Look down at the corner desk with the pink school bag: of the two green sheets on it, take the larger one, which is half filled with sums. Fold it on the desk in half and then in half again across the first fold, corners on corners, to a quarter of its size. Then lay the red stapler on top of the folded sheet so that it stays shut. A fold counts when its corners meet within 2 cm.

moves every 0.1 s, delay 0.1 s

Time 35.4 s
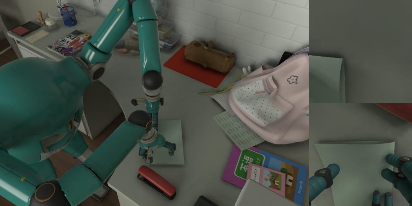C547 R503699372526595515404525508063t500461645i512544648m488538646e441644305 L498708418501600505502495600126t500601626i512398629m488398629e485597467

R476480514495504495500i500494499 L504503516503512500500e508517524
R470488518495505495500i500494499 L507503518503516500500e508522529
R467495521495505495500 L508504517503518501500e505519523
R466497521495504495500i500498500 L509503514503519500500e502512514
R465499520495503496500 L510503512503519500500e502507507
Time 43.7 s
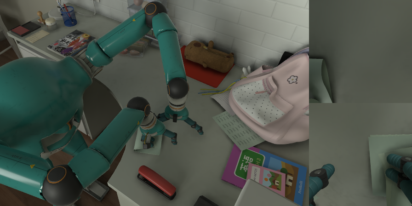C547 R506699384533594512407530523074t500454645i512545647m488545647e446642315 L521705402503600499597497475126t500601626i512399629m488399629e500615468

R501509500 L526489524
R500507501500500501500 L519488523
L513489520
Rm500501499 L507493512
Ri500502501
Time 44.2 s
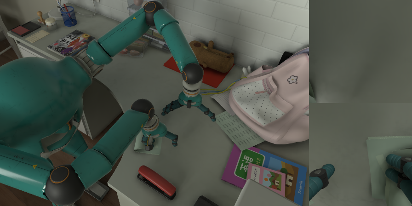C547 R506701384528595514406525523074t500454645i512544646m488545647e446644316 L534700413503600499597497475126t500601626i512397628m488397628e499620478

hold
Ri500503501
Rm500501500 L501500501500499500500
Ri500504502 L501497508500493500500
L500493517500486499500
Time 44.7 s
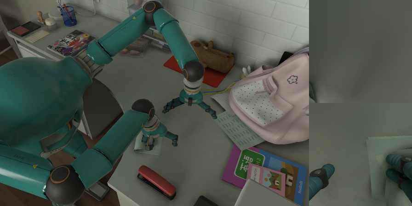C547 R506701384528595514406524522074t500453645i512544646m488545646e446644316 L535698416504600499597496476126t500601626i512397628m488397628e499620479

L496491524500479499500
L493489527501473499500
Ri500505501 L490490525501471499500
L487492522501471499500
L483494520501471499500
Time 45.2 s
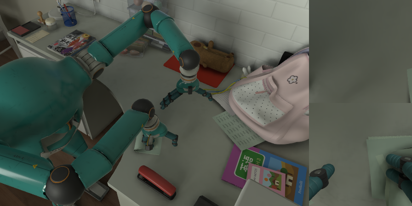C547 R506701384528595514406524522074t500453645i512544647m488545646e446644316 L533694427505600501599495512126t500601626i512397628m488397628e496632494

L480496517501471499500e494527516
Ri500506501e500499499 L476498514501471500500e493519513
L472500512501471500500
L465501506501471500500
Ri500506501 L459501500501470501500
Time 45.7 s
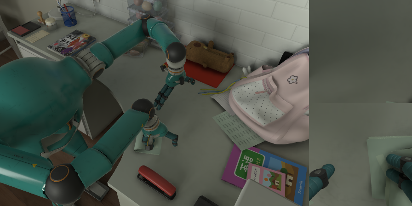C547 R507701384528595514406524522074t500453645i512545647m488545646e446643316 L520691437506600504575493566126t500601626i512397628m488397628e492648503

L457502494500470501500
L458505491500472501500
L466514489500477501500
Ri500507501 L474523487500482501500
L483527489500488501500e502479493
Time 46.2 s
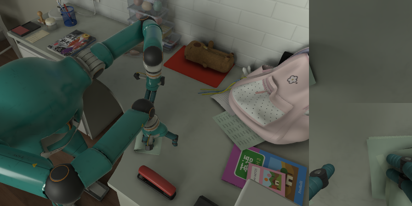C547 R507701384528595514406524522074t500453645i512545647m488545646e446643316 L499694434503600507532493594126t500601626i512397628m488397628e492648504

R500506500 L495525494e500482495
L504522498m500501500e500492497
L506518499i500501501e501498498
L506515499
Ri500508500 L505510499503498499500i500503502
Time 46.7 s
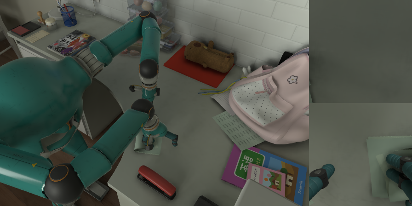C547 R506701384528595513406525522074t500453645i512544647m488545646e446643316 L495706431501600505523495597126t500601626i512395627m488399629e492643503

Li500504503
Li500504503m500498498
Ri500509500 Li500504503
Lm500497498
hold
R501501502 Lm500497498
R502495504i500509501 Li500504503m500497498
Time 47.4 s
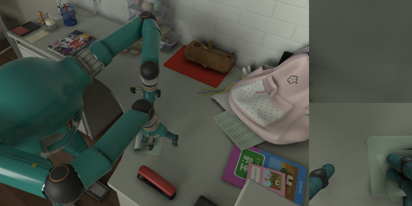C547 R507701384528595513406525522074t500453645i512545646m488545646e446643316 L496707430501600503523497597126t500601626i512397628m488399629e492643503

R508492507501500500500 Lm500497498
R515490510502500500500i500502500
R518496510502500502500i500495499 Lm500500499
R516504507501500503500i500493499 Li500505503
R510508503501499502500
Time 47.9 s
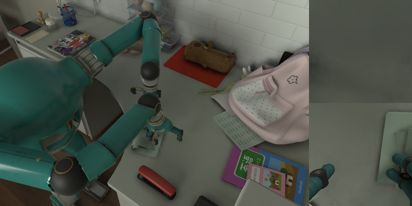C547 R511698388527595515405524523078t500454645i512553647m488545646e448643322 L496707430501600504522496597126t500601626i512397628m488396628e492642502

R503509501i500496500 Lm500501500
R500509500500500500500 Li500504503
R500509500
R500506500 Lm500497497
hold
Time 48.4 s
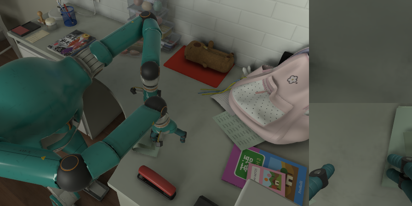C547 R514702389524596516405520522075t500453645i512546646m488545646e449646324 L496707430501600504522496597126t500601626i512398629m488400630e492642502

Lm500496497
Ri500501501
Lm500496497
Ri500501502 Lm500498498
L502503502
L505503501503501499500m500500499
Ri500502501 L509503499
Ri500502501 L511503498503502499500
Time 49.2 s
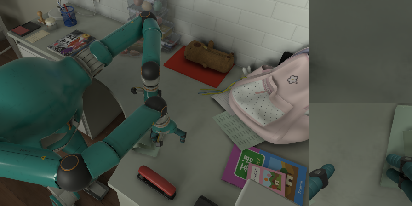C547 R514702389523596516404520522074t500453645i512544647m488545646e449646325 L497708430501600504523496597126t500601626i512397628m488398629e492642502

L511503498m500497497
Ri500503501 L511503499504501499500
L510503499504501499500
L507503499
Lm500496496
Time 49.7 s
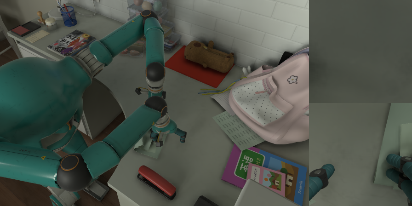C547 R514702389523596516404520522074t500453645i512545647m488545646e449646325 L501707429501600504527496596126t500601626i512398629m488399629e493640500

Ri500503501m500501501 L503503501
hold
L503501501
Ri500504501 L503492502m500495496
R501506500 L504482505503500499500i500503502
L508476514502504499500i500500501m500498498
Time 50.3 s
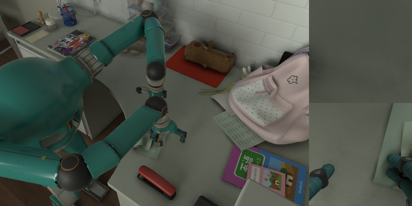C547 R514702389523596516404519522075t500453645i512545647m488546647e449646325 L502705429502600505526494596126t500601626i512401631m488397628e493640500

Rm500500499 L515476522501510500500i500497498m500502501
L523482522501518500500m500502502
L530489515501524500500i500498498
L532494504501526500500
L532497494500528500500
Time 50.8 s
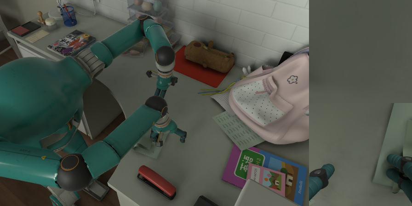C547 R514702389523596516404520522075t500453645i512545647m488545646e449646325 L511695438503600506550493587126t500601626i512398629m488397628e490648506

Ri500504501 L534498488500529500500
L535498486500528499500
L534499484500528499500
L531500483500529500500
L525501481500529500500
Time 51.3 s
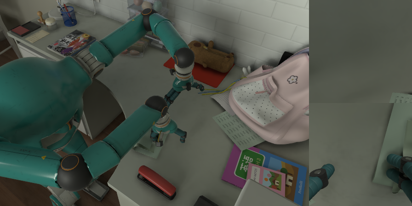C547 R514702389523596516404519522075t500453645i512545647m488545646e449646325 L529694432506600504587493550126t500601626i512398628m488397628e495637497

L519502479499528499500
L513502474499528499500
L509503472499527500500e507483473
L505503476500521500500e506490479
Ri500505501 L502502483499514500500e504494486
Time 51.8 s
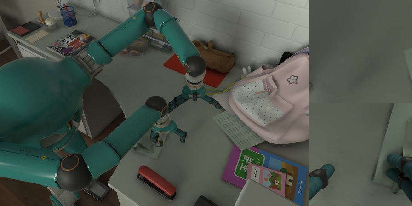C547 R514702389523596516404519522075t500453645i512545647m488545646e449646325 L539695418507600500600493495126t500601626i512398628m488397628e499623483

L501501492499507500500
L500501498
L500501500
L500500500500500500500
R501503500
R505494498
